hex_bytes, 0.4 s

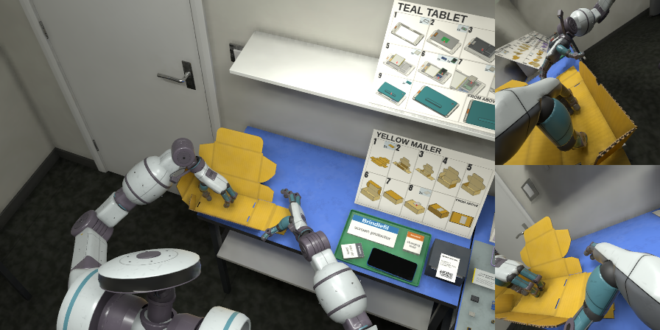R -13 1646 1039, -80 50 34, 39 0 92, 119, tips 21 -44 130, 30 160 131, 6 160 131. L -214 1664 1124, 0 100 0, -94 0 35, 52, tips 21 -22 153, 30 -94 154, 6 -94 155. Base. Camera 2487, -5 79 61, 100 6 0

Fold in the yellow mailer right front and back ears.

8558579478528DB7CB0008008008008008008008008008008008008008008008008F58008008007F880D8027F38017FE800800800
